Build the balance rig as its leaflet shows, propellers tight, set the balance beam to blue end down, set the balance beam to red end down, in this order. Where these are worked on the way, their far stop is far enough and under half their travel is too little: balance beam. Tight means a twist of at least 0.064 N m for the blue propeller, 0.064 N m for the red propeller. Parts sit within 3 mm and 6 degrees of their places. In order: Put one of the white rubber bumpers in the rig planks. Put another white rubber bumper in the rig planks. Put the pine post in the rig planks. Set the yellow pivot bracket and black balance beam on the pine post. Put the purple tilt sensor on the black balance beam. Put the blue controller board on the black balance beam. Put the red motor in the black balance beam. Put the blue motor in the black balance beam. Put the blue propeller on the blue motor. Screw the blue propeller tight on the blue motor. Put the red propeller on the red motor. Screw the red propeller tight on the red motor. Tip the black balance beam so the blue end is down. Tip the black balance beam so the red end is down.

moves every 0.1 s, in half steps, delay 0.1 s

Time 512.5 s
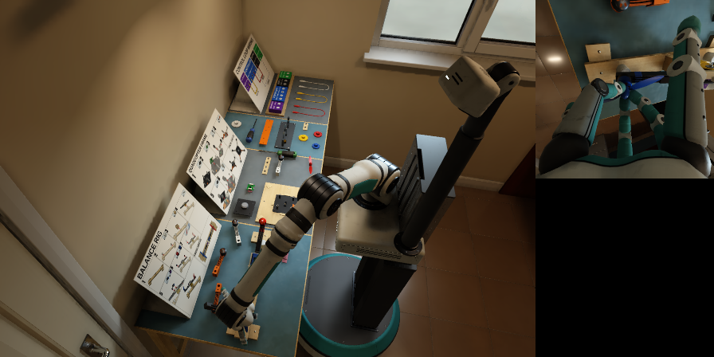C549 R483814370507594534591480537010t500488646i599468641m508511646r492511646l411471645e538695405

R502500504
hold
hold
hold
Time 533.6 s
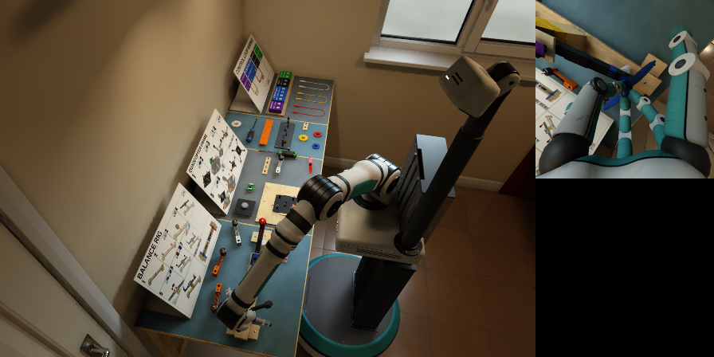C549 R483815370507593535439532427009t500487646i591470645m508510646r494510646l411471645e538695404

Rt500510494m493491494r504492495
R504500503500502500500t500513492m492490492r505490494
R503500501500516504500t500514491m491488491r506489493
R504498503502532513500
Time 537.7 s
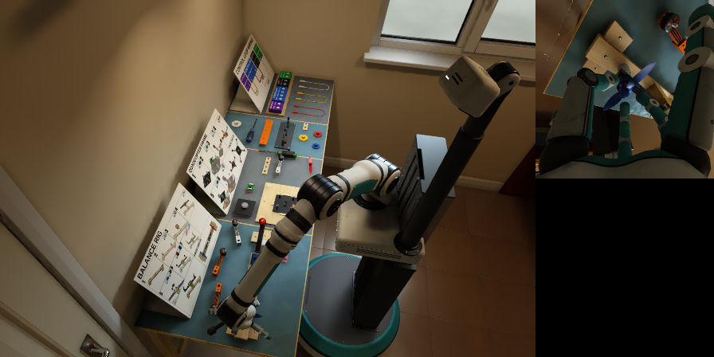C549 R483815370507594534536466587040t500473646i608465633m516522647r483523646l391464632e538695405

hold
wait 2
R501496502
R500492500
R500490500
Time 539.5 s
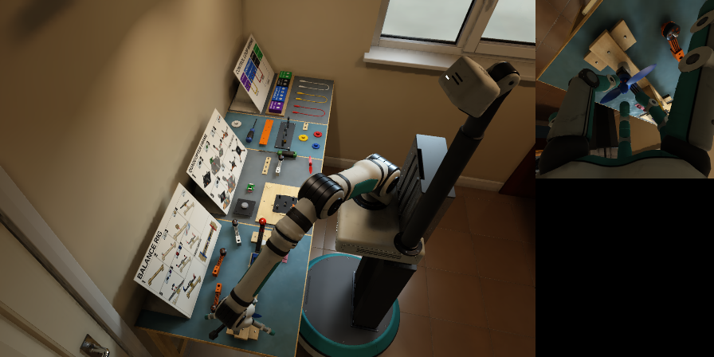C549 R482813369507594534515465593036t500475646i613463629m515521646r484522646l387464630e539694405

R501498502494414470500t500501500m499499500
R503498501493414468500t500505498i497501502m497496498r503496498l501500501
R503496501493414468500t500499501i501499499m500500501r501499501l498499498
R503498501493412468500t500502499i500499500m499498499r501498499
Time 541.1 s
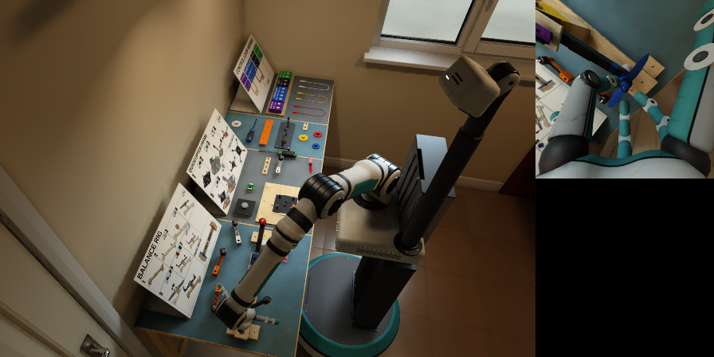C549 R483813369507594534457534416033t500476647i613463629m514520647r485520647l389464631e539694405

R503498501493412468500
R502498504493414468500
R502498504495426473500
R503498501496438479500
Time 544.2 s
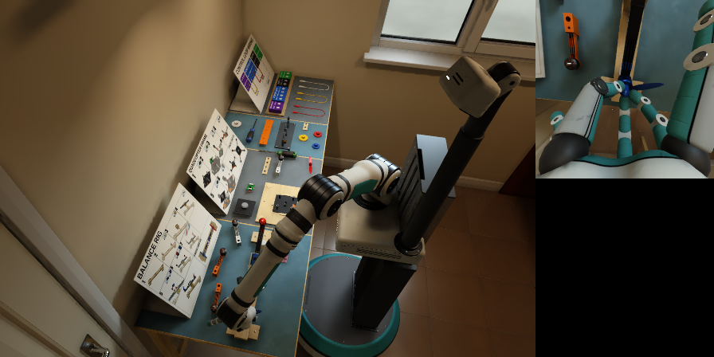C549 R483815370507594534556524421011t500487647i612463630m508512647r492511647l390464632e538695405

Rt500515491i494502505l507502505
Ri494502505l506502505
R502502504i494502504l506502504
R502504504501502502500i494502504l506502504
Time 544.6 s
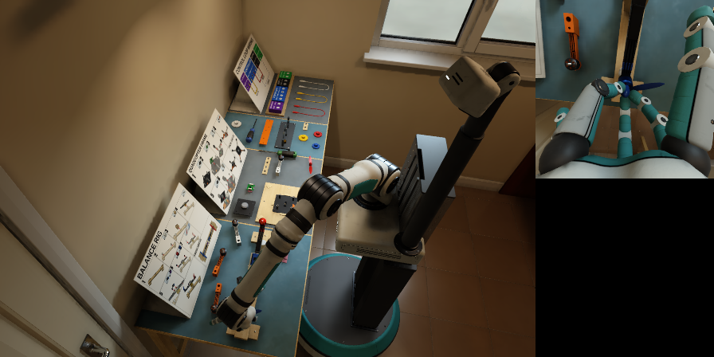C549 R483815370507594534556525421010t500488647i605466636m508511647r493511647l397467638e538695405

R500504504501516506500i494502504l503501502
R500502504502534513500i494502504l503501502
R500502504504556521500i493502504m491489492l503501502
R502502504507574528500
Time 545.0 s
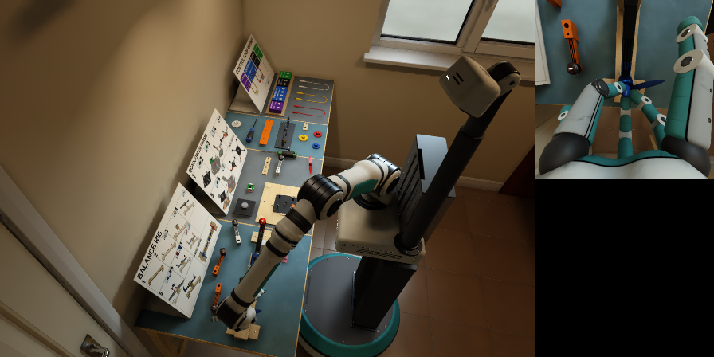C549 R483815370507594534545528415010t500488647i597468641m509511647r494511647l402468641e538695405

R502502504506580530500i496502502m489490492r505485491
R502502504506580529500i496502502
R502502504506582529500
R504504503506582530500
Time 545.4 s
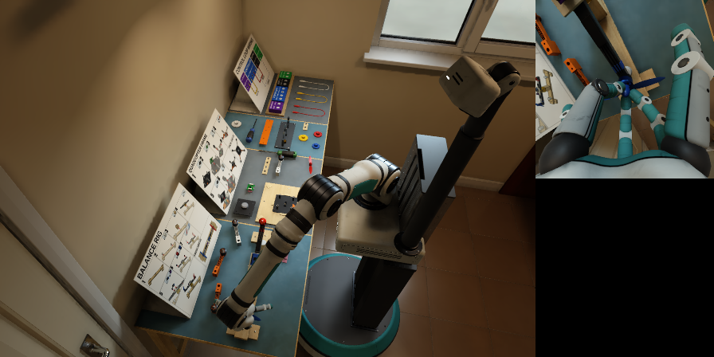C549 R483815370507594534485535408010t500488647i592470644m509510647r495511647l405469643e538695405

R504504503506580530500
R504504503506580530500
R504504503506582529500
R502504504504582529500
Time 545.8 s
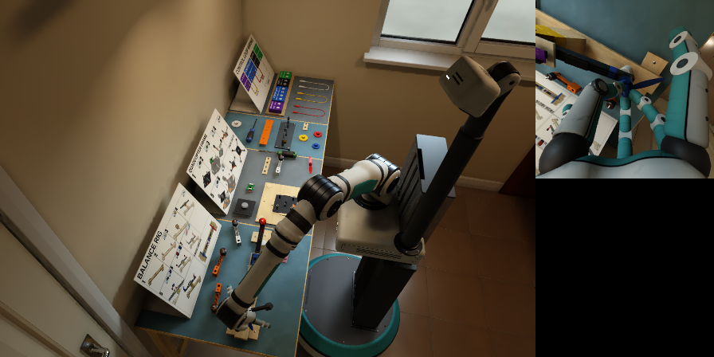C549 R483815370507593535428529437009t500488647i590471645m509510646r494511647l405469643e538695404

R502504504505582531500
R501504502506582530500
R501504502506580529500
R501504502506580529500
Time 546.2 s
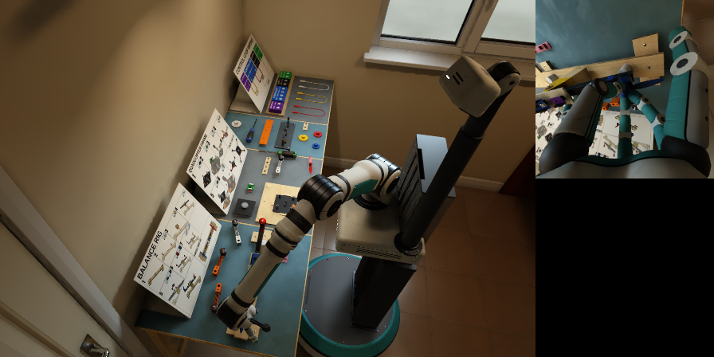C549 R483815370507594535401510493009t500488647i590471645m508510646r494510647l405469643e538695404

R501502502506582530500
R501502502506582530500
R502502504505580531500
R502502504505580531500
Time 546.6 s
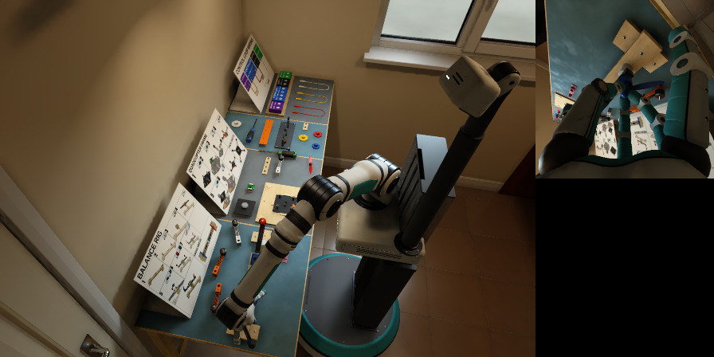C549 R483815370508593535415488552009t500488647i590471645m507511646r493510647l405469643e538696404

R502502504506582530500
R500502504506582529500
R500502504506580529500
R502502504506578530500
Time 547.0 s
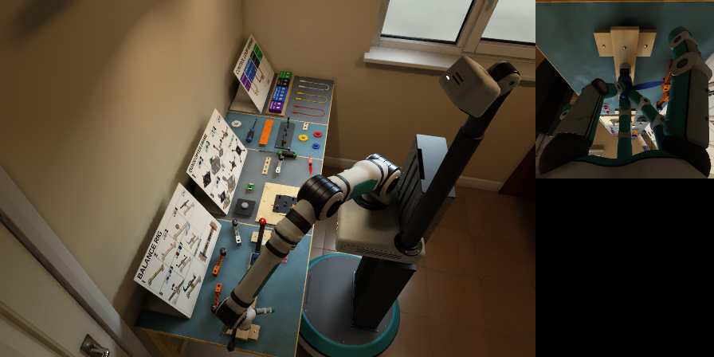C549 R483815370508594534465471589009t500488647i590471645m507511646r492510647l405469643e538695405

R502504504505570527500
R503502505505558522500
R501502506504544516500
R501504506502532513500
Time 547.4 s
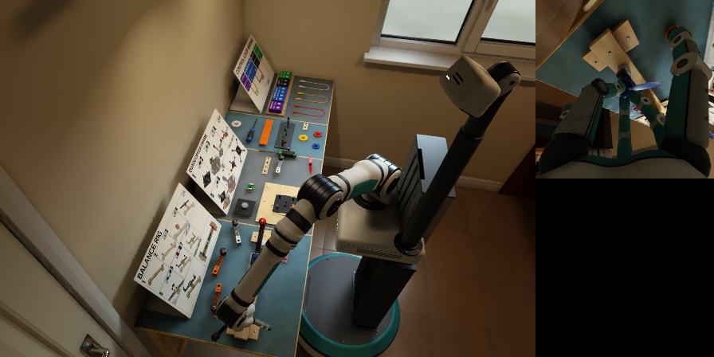C549 R483815370507594534520465592009t500488647i590471645m507511646r492510647l405469643e538695405

R501502506501518506500
hold
hold
Rt500508496m496495497r504493496
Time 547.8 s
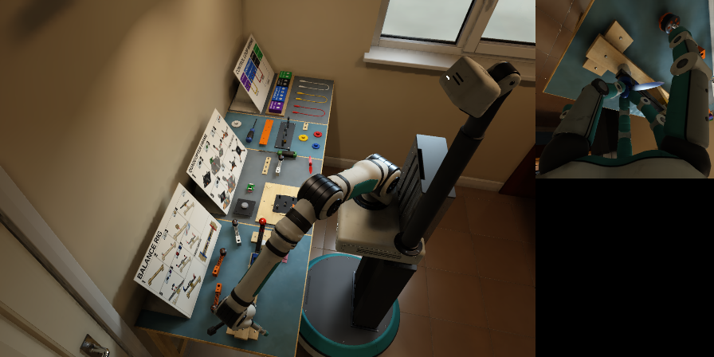C549 R483815370507594533535466587009t500488647i590471645m507511646r492510647l405469643e538695405

R502502504t500499500m500499500r501500500
Rm500501500r500501500
Rm501501500
Rt500500499r500500499
Rt500499499m502502500r499501499
R504500503t500495499i502499499m504505500r497504499l499500499
Rt500491500i512496493m508509501r495508500l491497494
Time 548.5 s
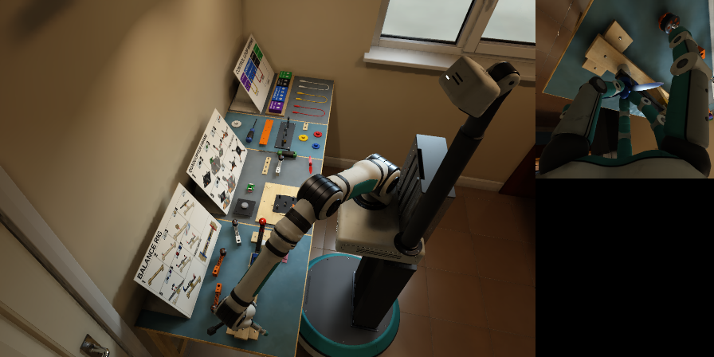C549 R483816370507594534535466587014t500485647i590471645m507512646r491512647l405469643e538695405

Rt500489500i513496492m511513501r494509500l490497493
Rt500491500i513496492m512513500r495508500l490497492
Rt500495500i512496491m507508500
Ri509497493m500501500l495498496
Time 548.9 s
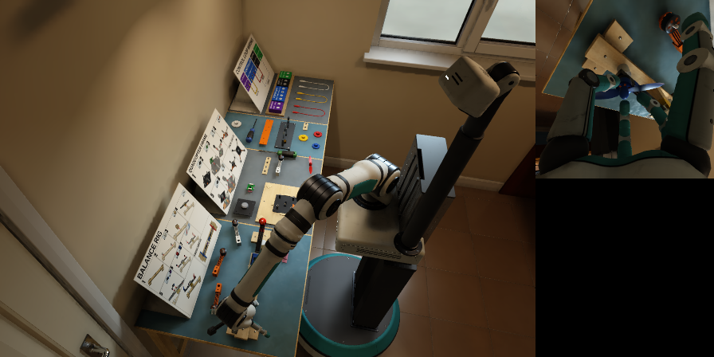C549 R483816370507594534535466587039t500474646i603467637m518524646r485521646l397467638e538695405

Ri507497494m497497501
Ri505498496l494498495
hold
Rl496499496
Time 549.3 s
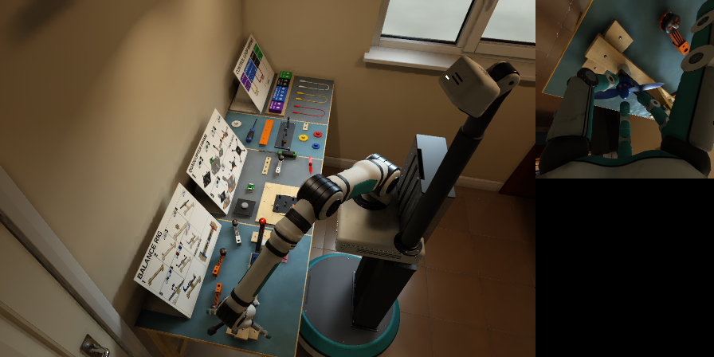C549 R483816370507594534535466587040t500472646i613463629m517523647r484523647l392465634e538695405

R501496502
R500494500
R502490499
R504490498
R504490498
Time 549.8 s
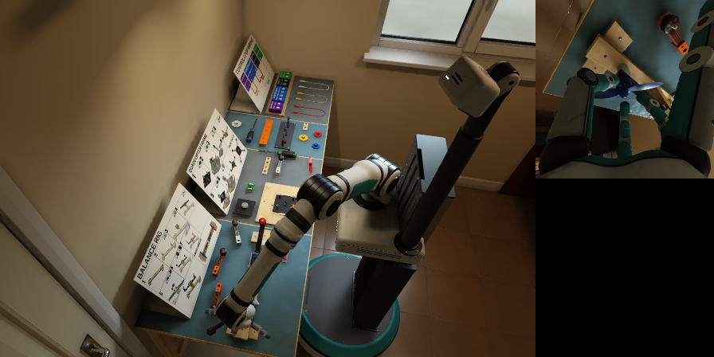C549 R483815370507594534535466587040t500472646i613463629m516523647r484523647l393465634e538695405

R502488499
R502490499
R502494499
hold
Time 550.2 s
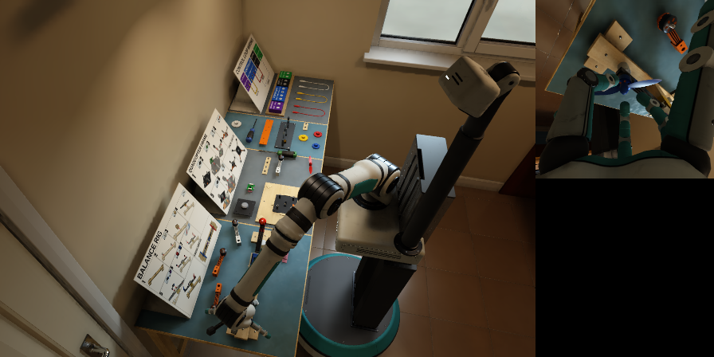C549 R483813369507594534535466587040t500472646i613463629m516523647r484523647l393465634e539694405

hold
hold
hold
R503496501499480494500t500503500m498497500r502497500l494498495
R503496501497458486500t500503499m498497499r502497499
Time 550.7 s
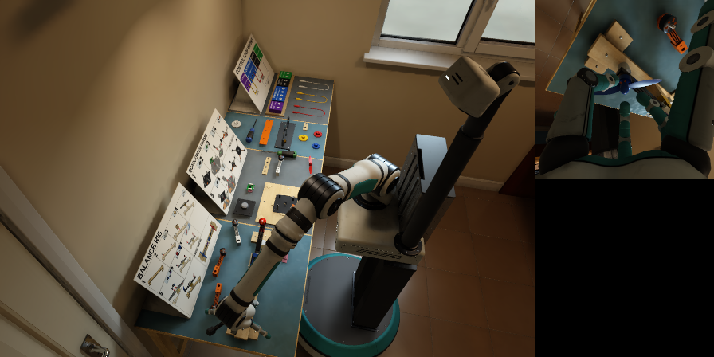C549 R483813369507594534533466588040t500473646i613463629m516523647r484523647l393465634e539694405

R501496502495436478500t500501500m499499500r500499500
R501498502494420470500t500501500m499499500r501499500
R501498502493412468500t500506498i498501502m497495498r503496498l500500499
R504496503493410468500t500500501i500501500m500499500r500499500l498499498
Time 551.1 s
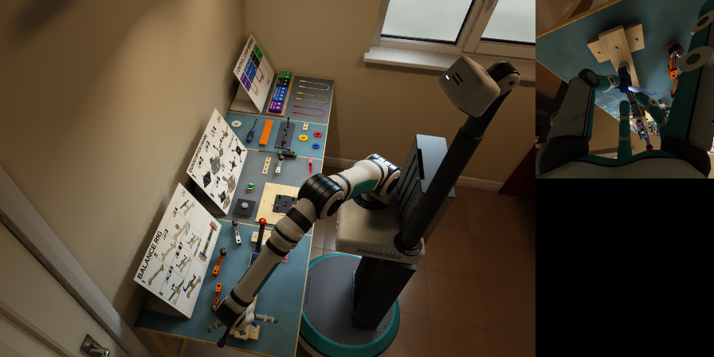C549 R482813369508594534477468592034t500475646i613463629m515520647r485520646l389464631e539694405

R504496503493410468500t500502499m499498499r501498499l498499498
R504498503494410467500t500498501i501500499m501502501r499501501
R501500502494410467500i501499499
R501498502493410468500
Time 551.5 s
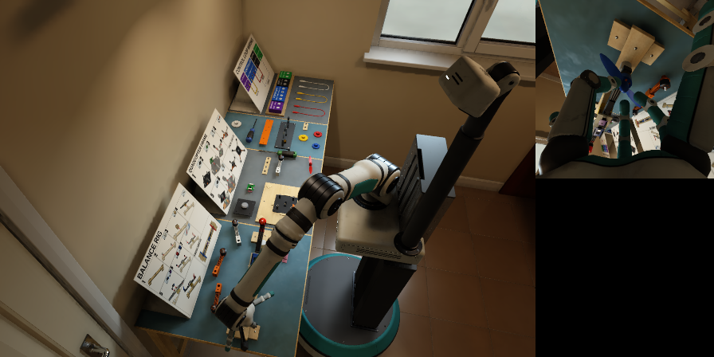C549 R483813369507594534418486555031t500477646i613464629m514519646r486519646l388463630e539694405

R503498501493410468500
R503498501493410468500
R503498501494412467500
R501498502494412467500
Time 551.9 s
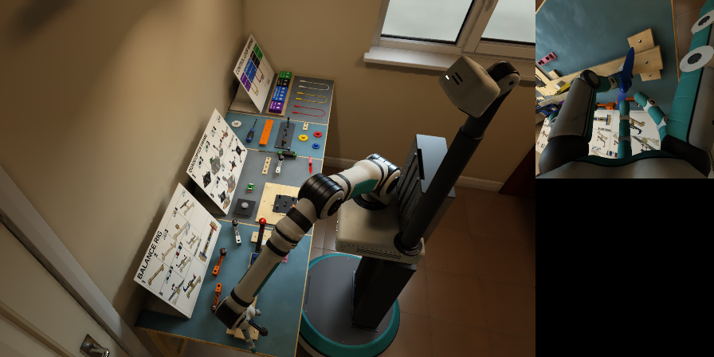C549 R482813369507594534401511489032t500476646i613463629m514520646r486519646l387463629e539694405

R501498502493410468500
R504496503493410468500
R504496503493410468500
R503496501494410467500
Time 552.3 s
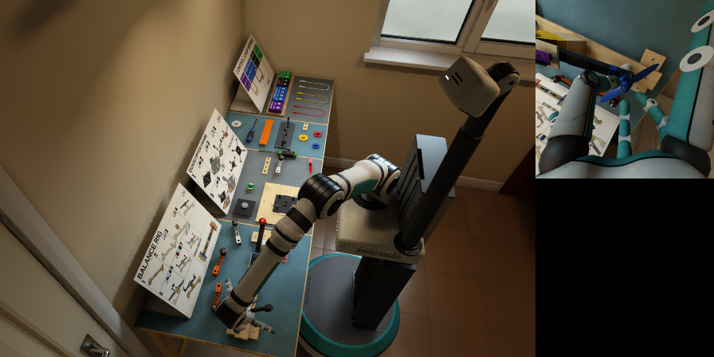C549 R482813369507594534436531430032t500476646i613463629m514520646r486519646l387463629e539694405

R503496501494410467500
R503496501493410468500
R501496502493410468500
R502498504493410468500
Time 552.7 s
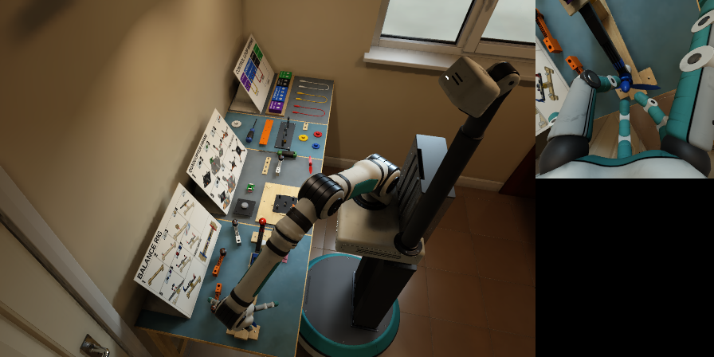C549 R482812369507594534504534406032t500476646i613463629m514520646r486519646l387463629e539694405

R504500503493410468500
R503498501494412470500
R504498500494412470500
R504498500494410467500
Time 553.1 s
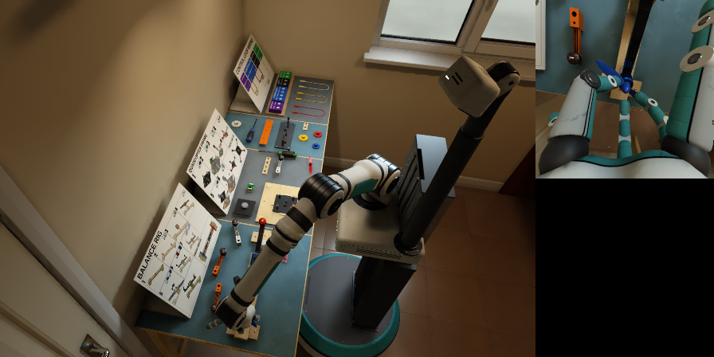C549 R482812369507594534570520431032t500476646i613463629m514520646r486519646l387463629e539694405

R503498501494410467500
R501498502493410468500
R502496504493410468500
R502496504493412468500
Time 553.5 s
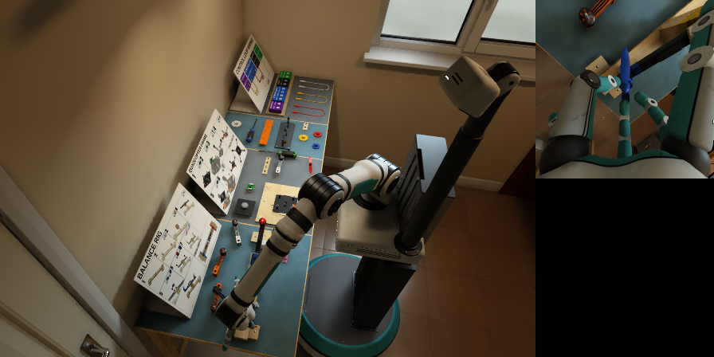C549 R482813369507594534600495493032t500476646i613463629m514520646r486519646l387463629e539694405

R501498502494422471500
R501500502495436478500
R503498501496454484500
R503498501496468488500
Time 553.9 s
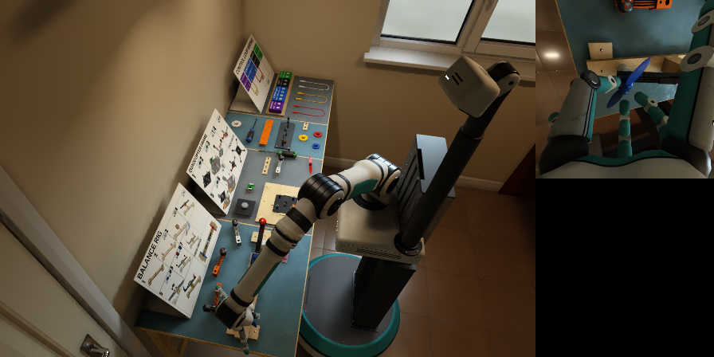C549 R482813369507594534586477546032t500476646i613463629m514520646r486519646l387463629e539694405

R502502504499482494500
R503506505
R503506505
R503506505
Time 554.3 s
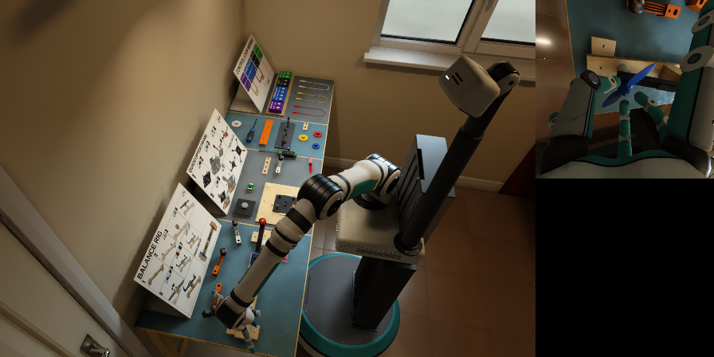C549 R482814369507594534579474555032t500476646i613463629m514520646r486519646l387463629e539695405

R505506504
R504504503
hold
hold
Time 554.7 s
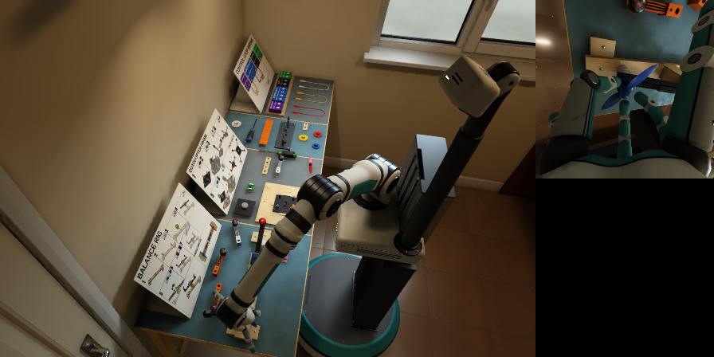C549 R482815370507594534579474555032t500476646i613463629m514520646r486519646l387463629e538695405

hold
R504498503t500503500m498497500r502498500
Rt500504500m497496500r503497500
Rt500504500r503497500
Rt500504500m497496500r503496500
Rt500504500m497496500r503496500
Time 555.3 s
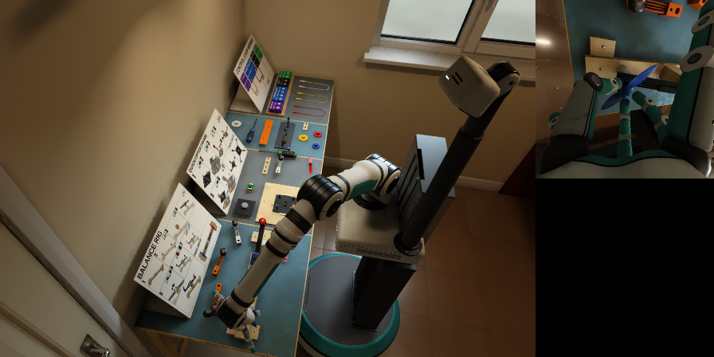C549 R483815370507594534579474555024t500480646i613463629m512516647r488517646l387463629e538695405

Rt500504500m497496500r503496500
Rt500504500m497496500r503496500
Rt500504500m497496500r503496500
Rt500504500m497495500r503496500
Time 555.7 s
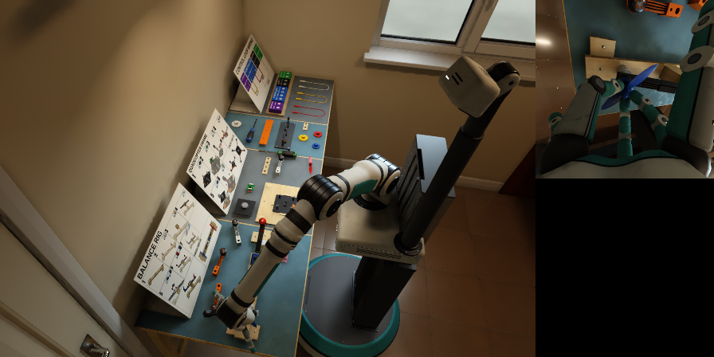C549 R483815370507594534579474555015t500485646i613463629m509512647r491513647l387463629e538695405

R501498502t500504500m500499499r500500499
Rt500503498m497497497r502496497
Rt500508494i497501503m494492494r506492494l502501502
Rt500512492i494502505m491488492r509487492l506502505
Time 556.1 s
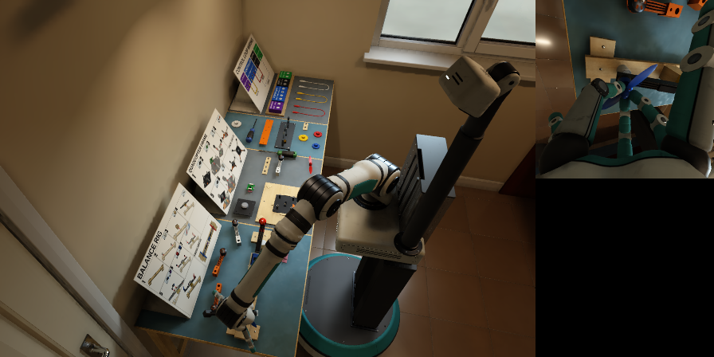C549 R483815370507594534579474555012t500487646i613463629m508512647r491512647l387463629e538695405

Rt500513492i493502506m491488492r509487492l507503507
Ri494502505r509488492l506502505
Ri494502505l506502505
Ri494502505l506502505
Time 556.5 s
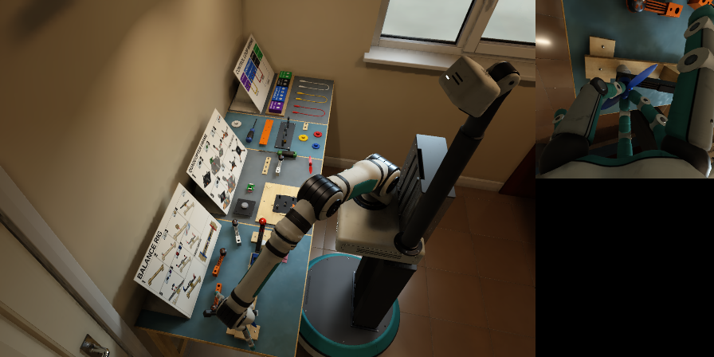C549 R483815370507594534579474555010t500488645i606466635m507510646r492511646l394466636e538695405

Ri494502504l506502504
hold
hold
R503498501i495502503l504501502
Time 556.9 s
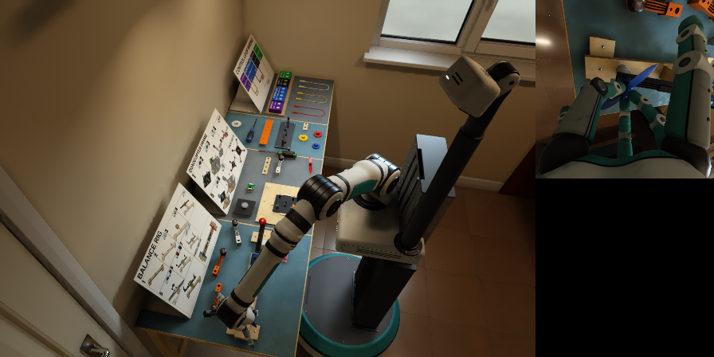C549 R483815370507594534579474555010t500488645i599468640m507510646r492511646l401468640e538695405

R503498501499502503500i494502504l505502503
R503498501499518507500l506502503
R503498501502538513500
R501498502505558522500i499500500l504501502
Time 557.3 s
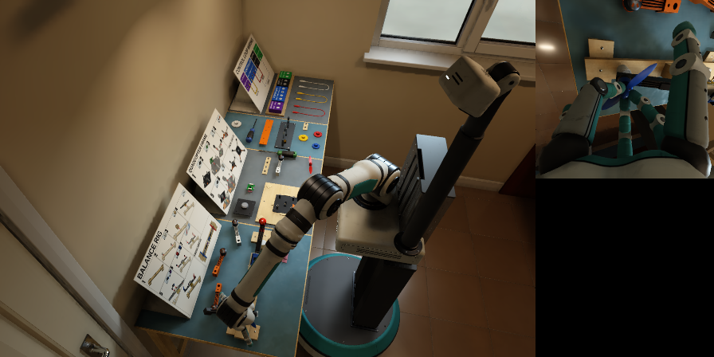C549 R483815370507594534585477547010t500488645i594470644m508510646r492511646l407470643e538695405

R503498501506576529500l504501502
R503498501506584530500
R501500502506584530500i498501501m490490492
R501500502505584531500
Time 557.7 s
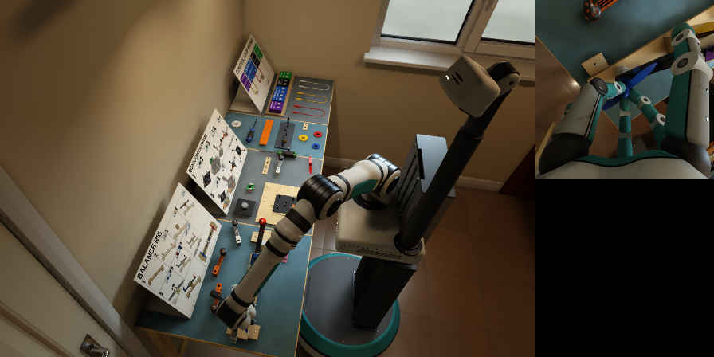C549 R483816370507594534599496491010t500488646i593470643m508510647r493511646l410471645e538695405

R500500500506584533500
R500500500507584532500
R501500502506584530500
R501500502506584530500
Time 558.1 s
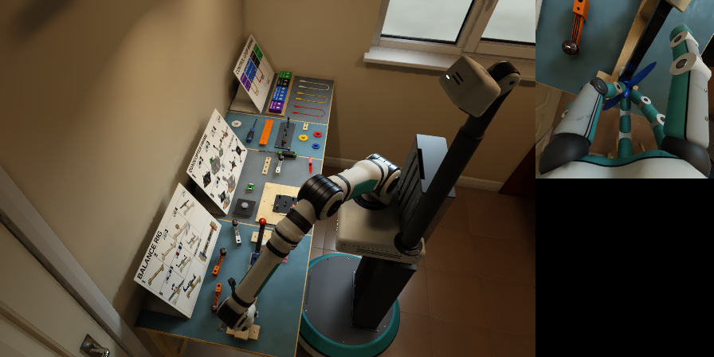C549 R483816370507594534572519434010t500488646i591470645m508510647r493511646l411471645e538695404

R499500503506584530500
R499500503506584533500
R499500503506584533500
R499500503506584530500i499500500r506489493
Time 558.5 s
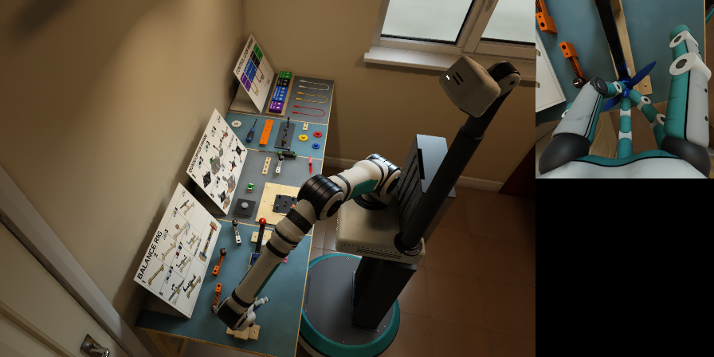C549 R483816370506594534512533406009t500488646i591471645m508510646r494511646l411471645e538695405

R499500503506584530500
R500500504506584530500
R500500504505584531500i499500500m489491492
R500500504505586531500
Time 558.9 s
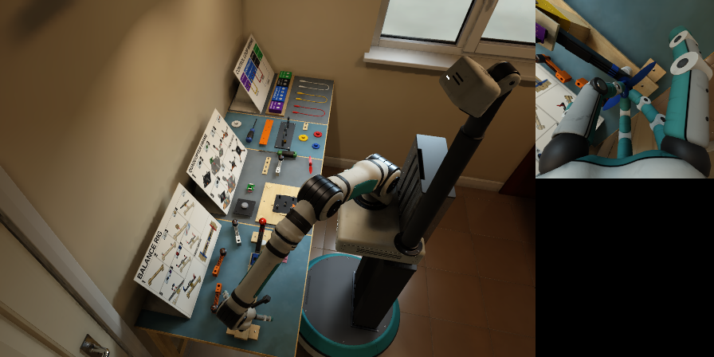C549 R483816370507594534446533422009t500488646i590471645m508510646r493511646l411471645e538695404

R500500504506586530500
R499500503506584530500
R499500503507584532500
R500500504506584530500
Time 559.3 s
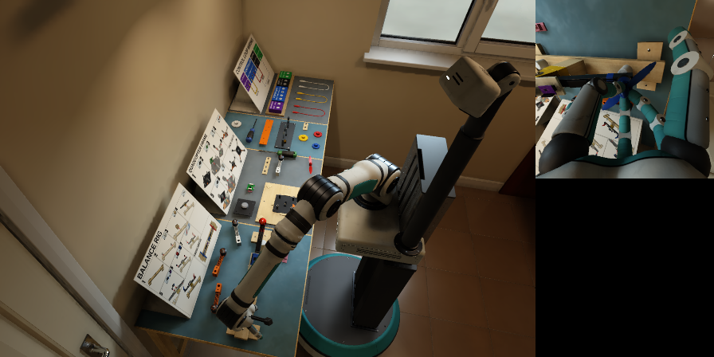C549 R483816370507594534405517475009t500487646i589471645m508510646r493510646l411471645e538695405

R500500504506584530500
R500500504506584530500
R502500504506584530500
R503500505506584533500
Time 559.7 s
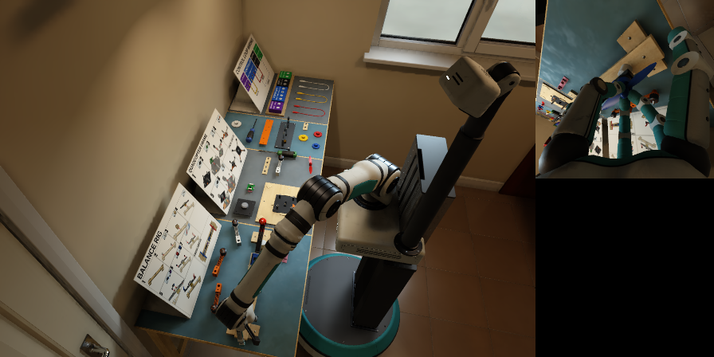C549 R483816370508594534408494538009t500487646i589471645m507510646r492510646l411471645e538696404

R502500504506584533500
R502500504506584530500
R502500504506586530500
R502500504506586530500
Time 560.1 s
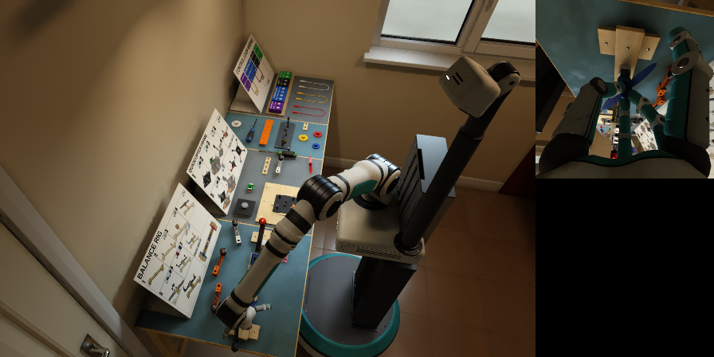C549 R483816370507594534454473584009t500487646i589471645m507510646r492510646l411471645e538695405

R503500505506582530500
R504500503505572527500
R504498503505558522500
R502498504504544516500
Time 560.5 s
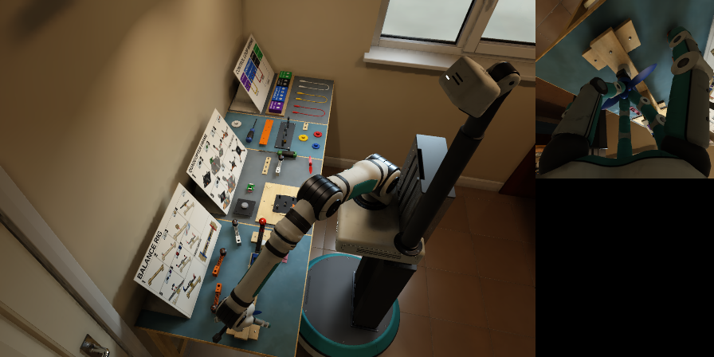C549 R483816370507594534514465593009t500488646i589471645m507510646r492511646l411471645e538695405

R502500504502532513500
R502500504501516506500
R504500503501504502500
Rt500514491m491491493
